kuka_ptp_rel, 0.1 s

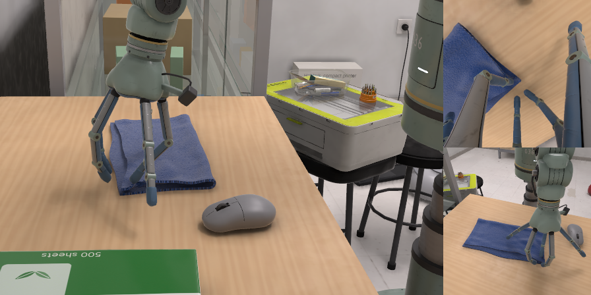R joints -3 34 -8 2 -5 19 22, 697 183 29, 21 6 -98, 98 -1 21, 32, tips 0 -23 191, 138 -45 166, 13 18 192, -13 18 191, -138 -45 166. Torso joints 230. Camera 664 1132 470, -12 -92 -38, -99 12 4

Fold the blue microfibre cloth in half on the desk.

PTP_REL {A1 -0.47, A2 -0.31, A3 0.06, A4 0.27, A5 -0.46, A6 -0.38, A7 0.69}
GRIP(32.4)
